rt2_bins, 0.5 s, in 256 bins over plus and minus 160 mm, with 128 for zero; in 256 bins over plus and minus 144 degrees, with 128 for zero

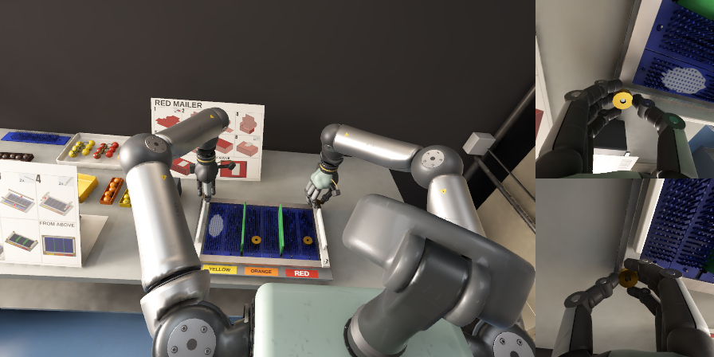R 635 -88 44, -7 0 -100, -31 95 2, 22, tips 0 -16 144, 23 8 143, 0 24 148, -23 9 144. L 629 310 44, -8 0 -100, -97 -22 8, 23, tips 0 18 145, 23 -12 145, 0 -23 147, -23 -11 145. Base. Camera -81 181 806, 73 -8 -68, 0 -99 11

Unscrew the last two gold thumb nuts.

0 128 128 129 128 128 129 239 128 121 131 128 129 129 128 139 132 128 129 128 128 128 128 128 128 129 239 128 133 130 128 128 128 128 122 129 128 129 128 128 128 128
